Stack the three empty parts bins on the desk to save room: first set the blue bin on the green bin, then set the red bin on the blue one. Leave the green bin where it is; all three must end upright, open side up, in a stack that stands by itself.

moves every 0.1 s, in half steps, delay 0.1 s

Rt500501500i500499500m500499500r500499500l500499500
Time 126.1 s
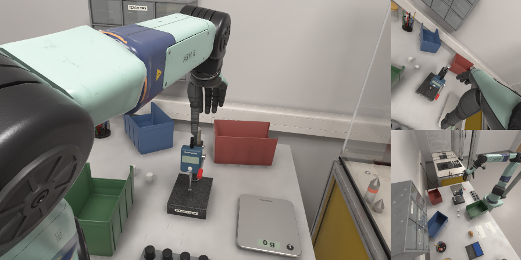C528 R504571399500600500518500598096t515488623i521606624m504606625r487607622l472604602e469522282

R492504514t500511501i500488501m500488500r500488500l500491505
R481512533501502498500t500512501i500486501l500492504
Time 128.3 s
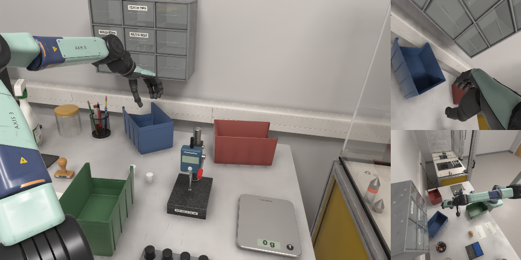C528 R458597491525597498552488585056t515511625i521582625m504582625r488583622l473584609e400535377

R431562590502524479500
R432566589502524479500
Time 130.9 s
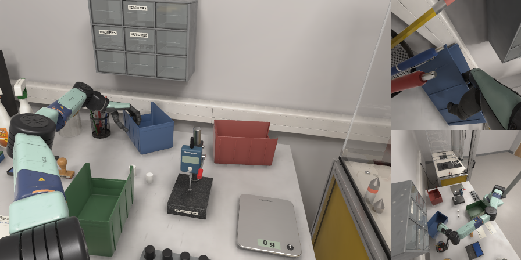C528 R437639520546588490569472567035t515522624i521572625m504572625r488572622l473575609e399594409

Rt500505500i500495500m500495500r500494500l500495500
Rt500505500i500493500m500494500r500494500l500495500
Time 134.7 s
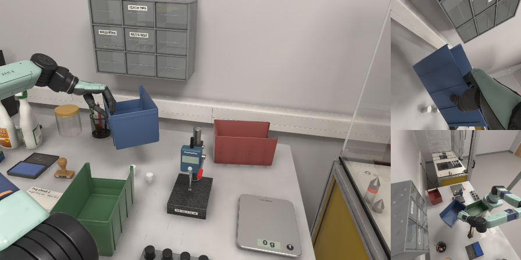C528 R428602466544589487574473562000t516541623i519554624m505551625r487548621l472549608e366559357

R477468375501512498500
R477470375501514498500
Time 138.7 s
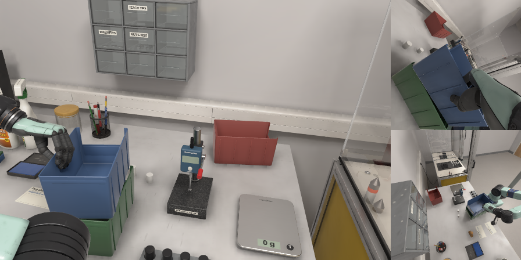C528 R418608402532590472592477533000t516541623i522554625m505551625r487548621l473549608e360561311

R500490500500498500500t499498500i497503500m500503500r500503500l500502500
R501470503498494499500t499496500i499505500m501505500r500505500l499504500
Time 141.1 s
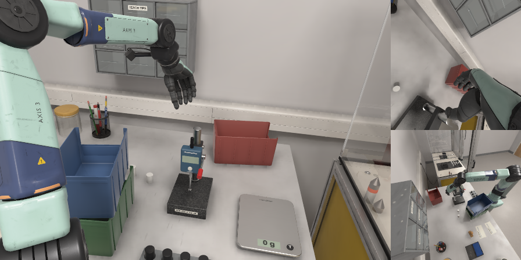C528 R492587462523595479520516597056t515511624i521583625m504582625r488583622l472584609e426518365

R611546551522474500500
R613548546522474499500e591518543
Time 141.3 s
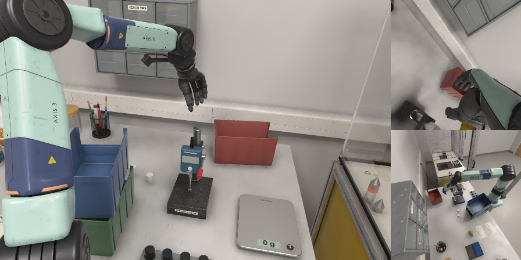C528 R503591468524596486512511599056t515511624i521583625m504582625r488583622l472584609e433519370

R614550544526474496500e595522536
R614552539526474494500e604524531
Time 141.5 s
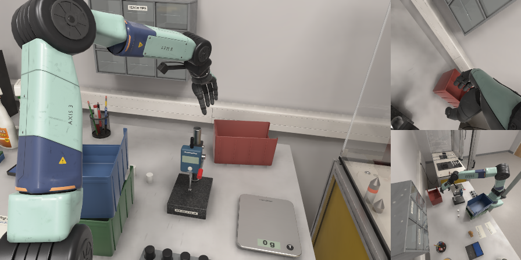C528 R513595472526596495503504600056t515511624i521583625m504583625r488583622l472584609e441521374

R613556537530474491500e613526520
R612562532531474489500e620530514
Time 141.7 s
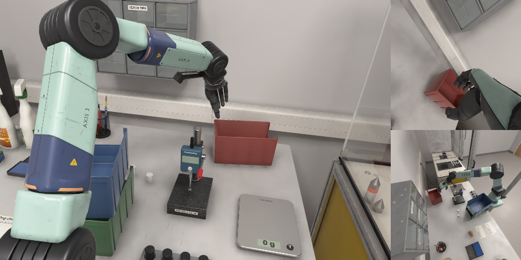C528 R526600477529595508493494600056t515511624i521583625m504583625r488583622l472584609e455524378

R609566529531476487500
R600570525530480486500
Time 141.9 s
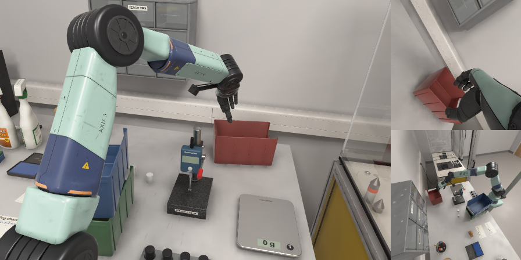C528 R534604480531594517486487598056t515511624i521583625m504583625r488583622l472584609e461525379

R585572521524484489500
R563568516519490491500
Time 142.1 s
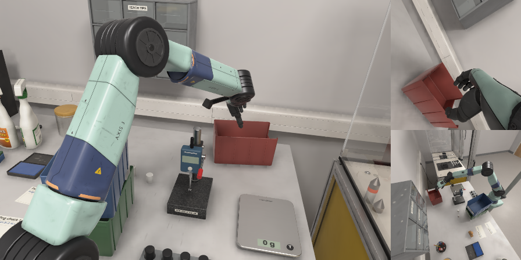C528 R543609482534590527479479596056t515511624i521583625m504583625r488583622l472584609e472529379

R541560511511494494500
R521538507
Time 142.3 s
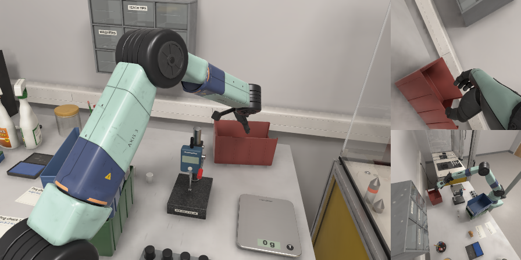C528 R549615484536588533476475594056t515511624i521583625m504583625r488583622l472584609e480533380

hold
hold
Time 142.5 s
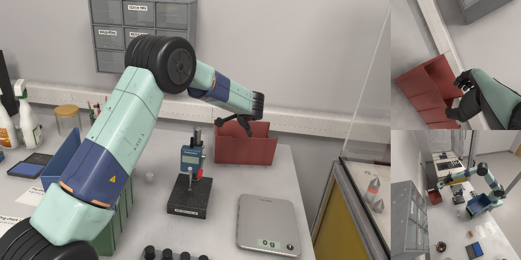C528 R551619485536587534475474593056t515511624i521583625m504583625r488583622l472584609e484535380

hold
hold
hold
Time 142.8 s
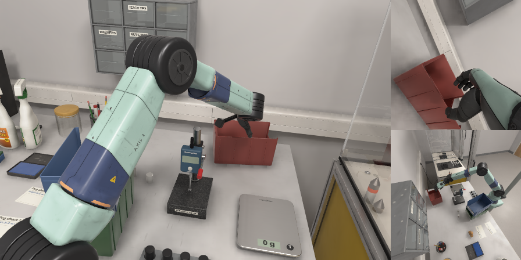C528 R551619485536587534475474593056t515511624i521583625m504583625r488583622l472584609e485536380

R498504499
hold
hold
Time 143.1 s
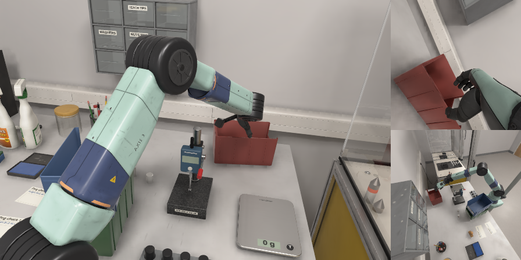C528 R550619485536587534475474593056t515511624i521583625m504583625r488583622l472584609e485536380

hold
R500526500t500506500i500494500m500494500r500494500l500494500
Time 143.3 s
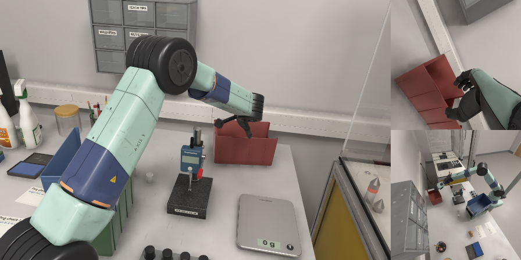C528 R550619485536587534475474593056t515511624i521583625m504583625r488583622l472584609e485536380

R500554500502500501500i500490500m500490500r500490500
R503580499i500495500m500495500r500495500l500494500
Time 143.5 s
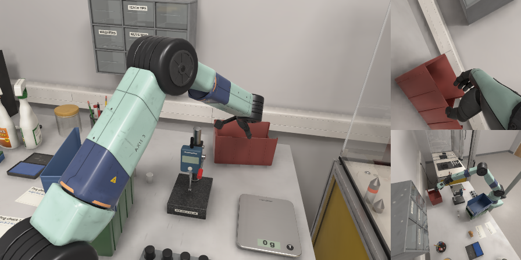C528 R550622485536587534475474593051t515514624i521579625m504579625r488580622l472581609e485536380

R503584499t500504500i500496500m500495500r500495500l500495500
R501576498t500504500i500497500
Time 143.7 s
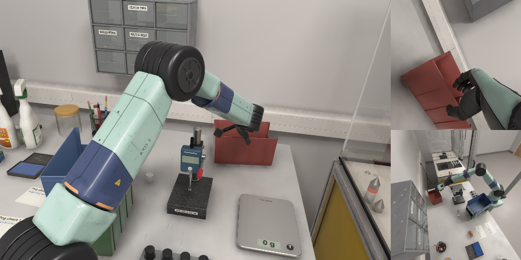C528 R550629485536587535475473593043t515517624i521575625m504575625r488575622l472578609e488539381

R501558498
R501532498t500503500i500499500
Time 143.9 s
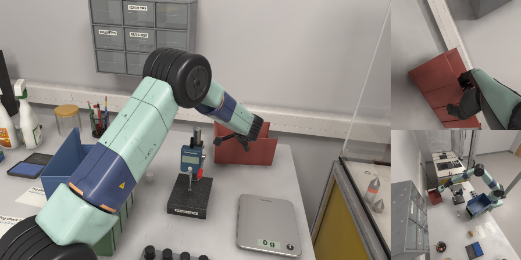C528 R550636484536587535475473593039t515519624i521573625m504573625r488573622l472575609e492542381

Rt501512498i500495499m500496499
Rt500503500i500499500m500499500
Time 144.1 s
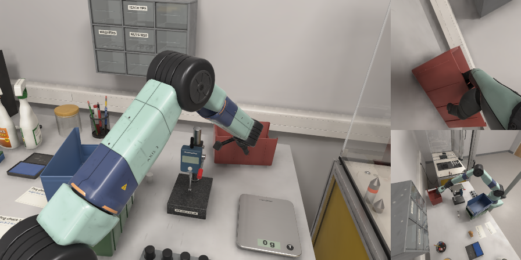C528 R551639484536587535475473593036t515521624i521572625m504572625r488573622l472575609e493544382

Rt500498500i500501500m500501500
Ri500503501
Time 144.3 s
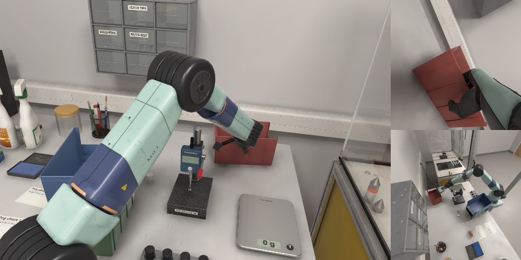C528 R551639484536587535475473593029t516526624i521570625m504570625r488573622l472575609e494544382

Rt500497501
hold
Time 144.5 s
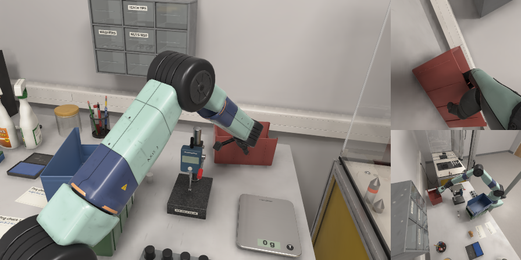C528 R551639484536587535475473593036t515521625i521573625m504572625r488573622l472575609e494544382

hold
R500498500
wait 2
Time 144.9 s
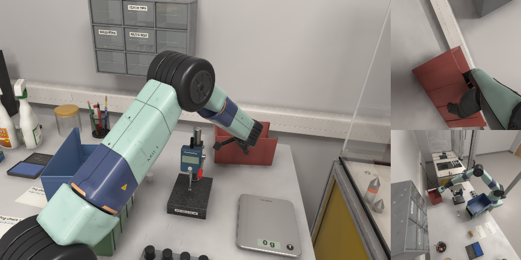C528 R551639484536587535475473593036t515521625i521573625m504572625r488573622l472575609e494544382

hold
Rt500506500i500495500m500495500r500495500l500495500
hold
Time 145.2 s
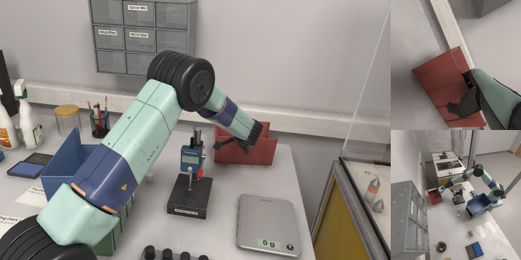C528 R551638484536587535475473593036t515522625i521572625m504572625r488573622l472575609e494544382

Rt500506500i500495500m500495500r500495500l500495500
Rt500505500i500495500m500495500r500495500l500495500
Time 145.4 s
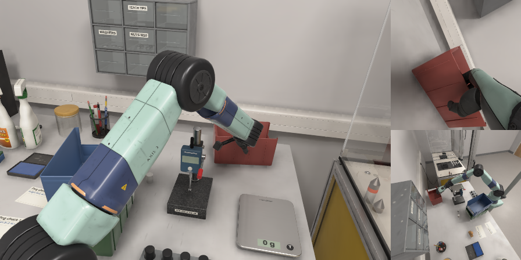C528 R551638484536587535475473593027t515526625i521568625m504568625r488568622l472570609e494544382

Rt500505500i500495500m500495500r500495500l500495500
Rt500505500i500494500m500495500r500495500l500495500
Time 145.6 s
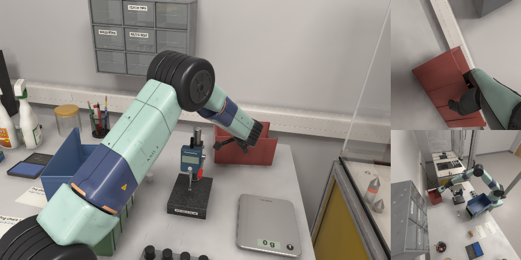C528 R551638484536587535475473593021t515529625i521566626m504565625r488566622l472567609e494544382

Rt500505500i500494500m500495500r500495500l500495500
Rt499505500i500494500m500495500r500495500l500495500
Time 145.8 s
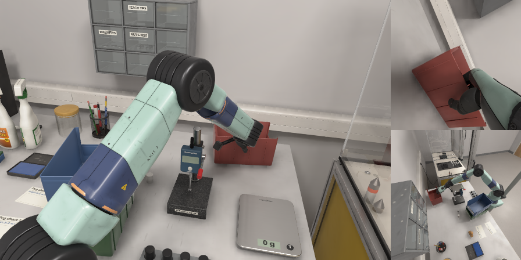C528 R551639484536587535475473593015t516532625i521562626m504562625r488562622l472564609e494544382

Rt499505500i500494500m500495500r500495500l500495500
Rt500505500i500500499m500495500r500495500l501495500
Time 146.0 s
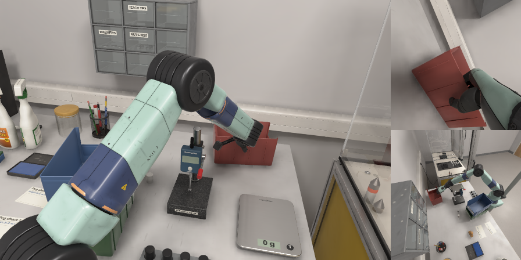C528 R551638484536587535475473593007t515536625i521558626m504558625r488558622l472560609e494544382

Rm500495500r500495500l501495500
Rt500500499i500502500m500495500r500495500l500495500
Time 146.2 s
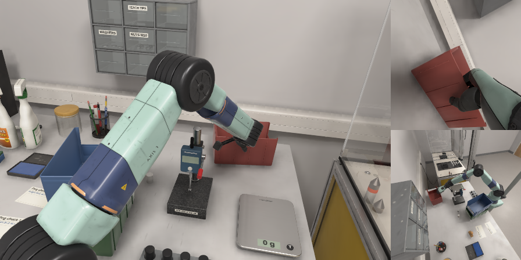C528 R551639484536587535475473593005t515537625i521558625m504556625r488556622l472558609e493544382

Rt500504499m500499500
Rt502520493i499492498m500497498
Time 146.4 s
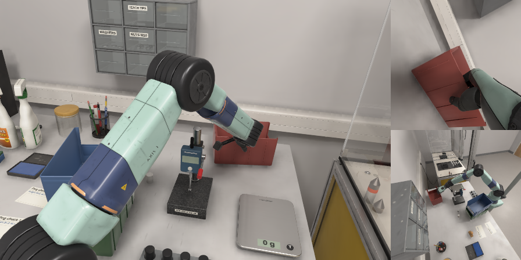C528 R551638484536587535475473593004t515537625i521559625m504553625r488553622l472555609e493544382

Rt504535483i499483493m501493495
Rt506543473i499478489m501489493
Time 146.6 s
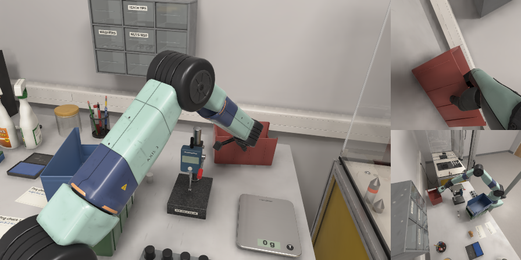C528 R551639484536587534475473593000t515541624i521556625m504554625r488553622l472554609e494544382

Rt506541474i499481490m501488493r501492496l501497499
Rt506539475i499481491r501491496
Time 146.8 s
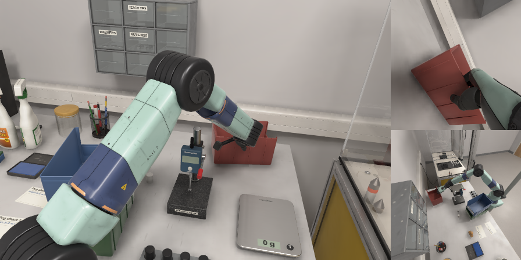C528 R551639484536587534475474593000t515543623i520555624m505554625r487553622l472555609e493544382

Rt506539476l502496499
Rl501497499
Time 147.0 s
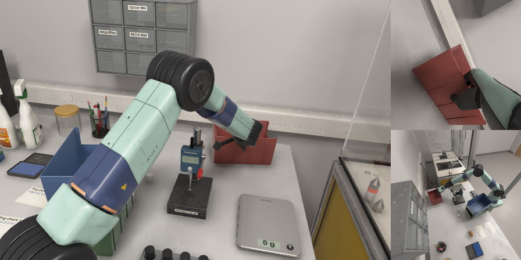C528 R551639484536587534475474593000t516543623i523555624m505553625r487552622l472553609e493544382

R500486500r501494497e490494502
R500462500502498501500
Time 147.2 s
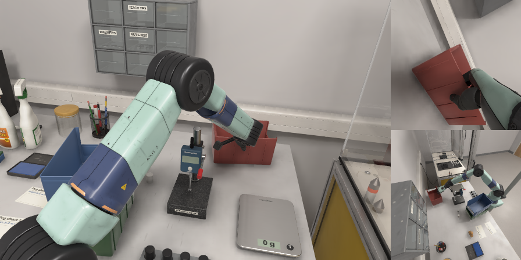C528 R551639484536587534475474593000t517542624i524555624m505553624r487551622l473553609e493544382

R496428498502496501500
R493398495502492501500
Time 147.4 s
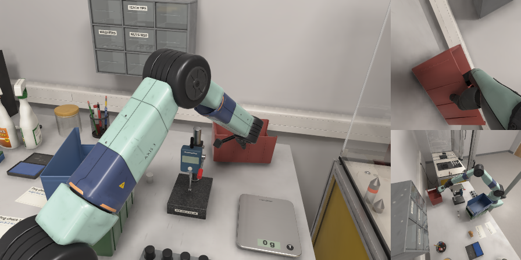C528 R551635484535587534474474593000t517542624i524555624m505553624r487551621l473553609e492543382

R486380492502486501500
R483372489502482501500
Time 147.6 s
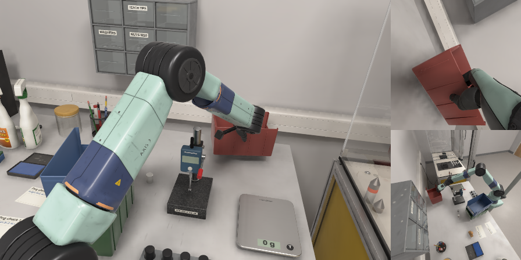C528 R550625484534587535472474592000t517542624i524555624m505553624r487551621l473553609e489539381

R477372482502478501500
R469374476502476501500
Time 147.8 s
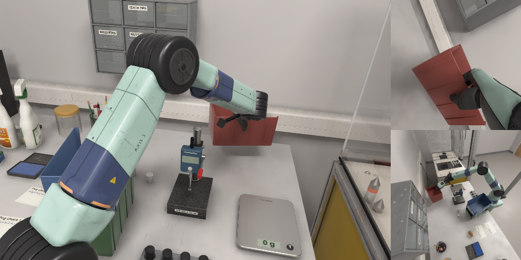C528 R548614483532587538466474590000t517542624i524555624m505553624r487551621l473553609e485535378

R464380467502472501500t503539476l500499500
R457384462502468501500
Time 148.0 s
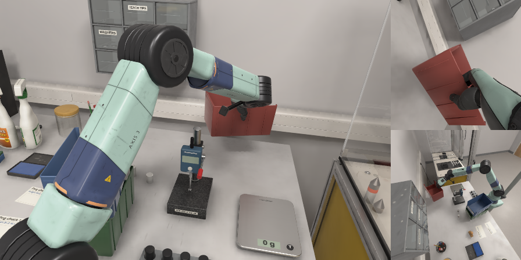C528 R545603480529587540459473587000t517542624i524555624m505553624r487551621l473553609e483530374

R451390456502464501500e474464459
R443394450502462501500
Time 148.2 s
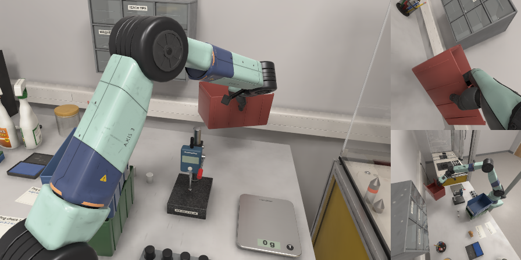C528 R541592477525587543450473583000t517542624i524555624m505553624r487551621l473553609e480527370

R437402443500460500500
R431410436502460501500t502539476r502493497
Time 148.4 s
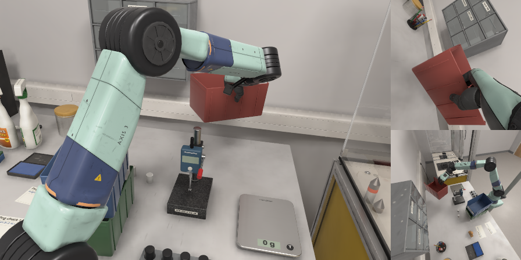C528 R535583472520587546441474576000t517542624i524555624m505553624r487551621l473553609e478523367

R425422431501458503500
R420432427501458503500
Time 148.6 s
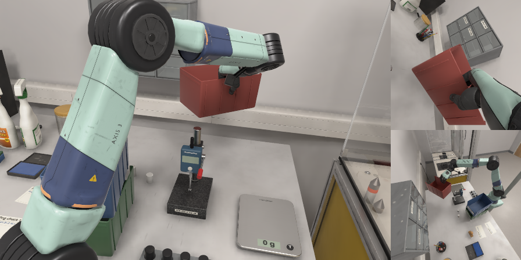C528 R529575466514587548432474568000t517542624i524555624m505553624r488551622l473553609e475520362

R417442424501458503500
R414450422501458503500
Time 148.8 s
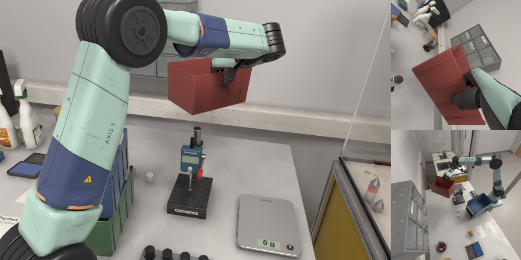C528 R521569459508587549423474559000t517542624i524555624m505553624r488551622l473553609e473517358

R411460419501458503500
R409468418501458503500i495480490r501492496l501498499
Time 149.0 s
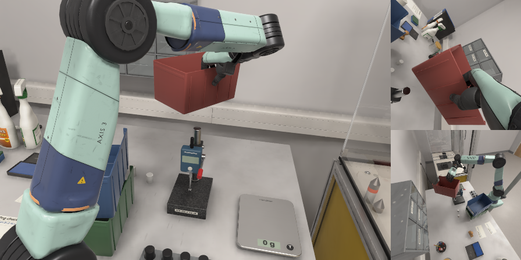C528 R513565452501587549416474548000t517542624i524555624m505553624r488551622l473553609e470515353

R407476417501458503500
R407484417501460503500
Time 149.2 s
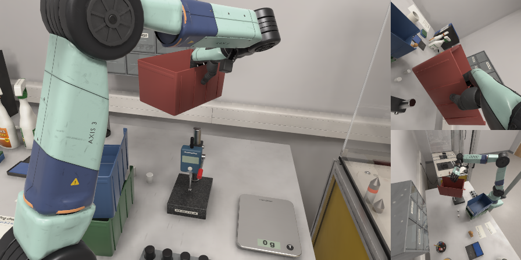C528 R504562444495587549411474537000t517543624i523556624m505553624r488551622l473553609e466513348

R405492416501462503500
R403498416501462503500
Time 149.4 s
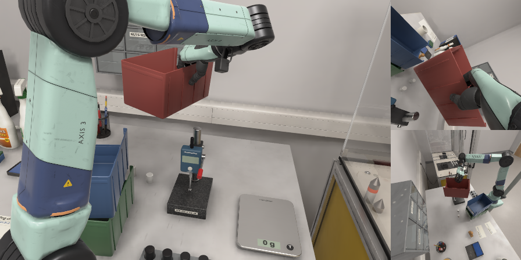C528 R496561437489587548407474526000t517543624i523556624m505553624r488551621l474552609e462511344

R405506416499464502500
R405510416499464502500
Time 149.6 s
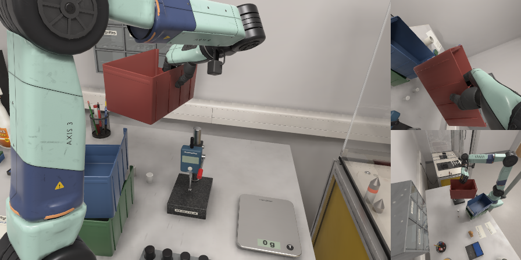C528 R485561427482587546404474512000t517543624i522556624m505553624r488551621l474552609e455508337

R405516416498466504500
R405520416500466504500
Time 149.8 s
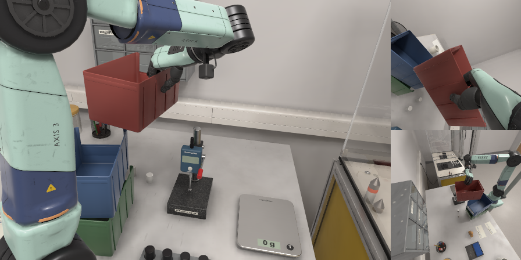C528 R478562421479587544403474505000t517543624i522556624m505553624r488551621l474552609e453508334

R410526421500468504500
R416526427501470503500t501538476
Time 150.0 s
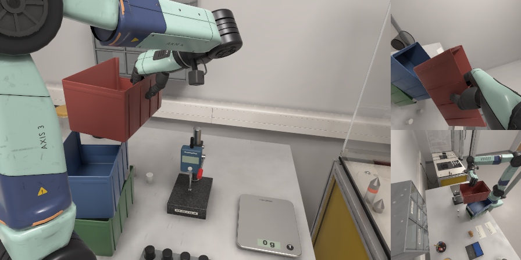C528 R469564413474587542404474495000t517543624i522556624m505553624r488551621l474552609e448507329

R428526439499474502500
R442524453499478502500
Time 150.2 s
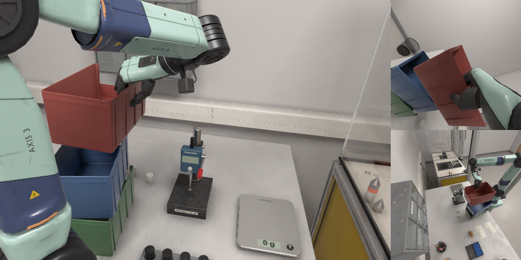C528 R462566407471587540404474486000t517543624i522556624m505553624r488551621l474552609e444507325

R461518468499484502500
hold
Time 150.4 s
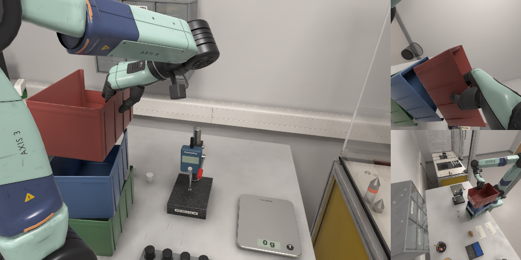C528 R457569402468587537406474480000t517543623i522556624m505553624r488551621l474552609e441507322

R493502495
hold
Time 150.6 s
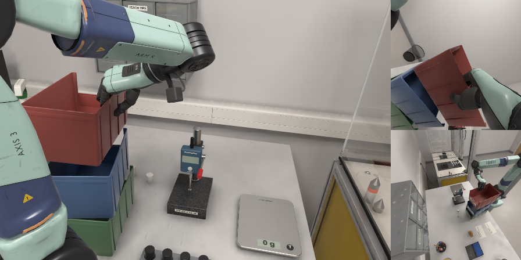C528 R455569401467587537406474478000t517543623i522556624m505553624r488551621l474552609e440507321

R500498500500500504500
R500498500
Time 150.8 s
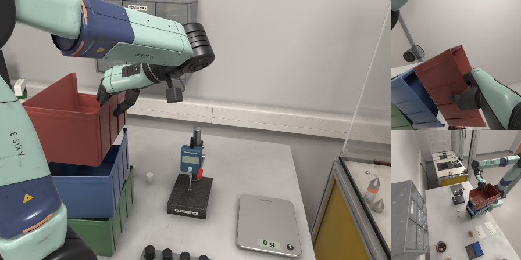C528 R455569401467587537406474478000t517543623i522556624m505553624r488551621l474552609e440507321

hold
hold
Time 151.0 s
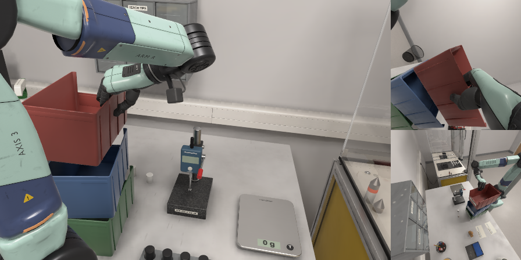C528 R455569401466587537406473478000t517543623i522556624m505553624r488551621l474552609e440507321

R500500500
R500504500500498500500
R500508500501498498500
